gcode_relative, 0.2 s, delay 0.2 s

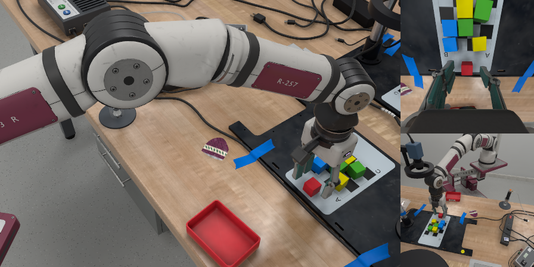R 574 -645 41, 0 0 -100, -70 -71 0, 55. Camera 45 -504 739, 65 11 -75, 16 -99 0

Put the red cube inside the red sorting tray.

G91 G1 X-0.4 Y-0.1 Z-2.2
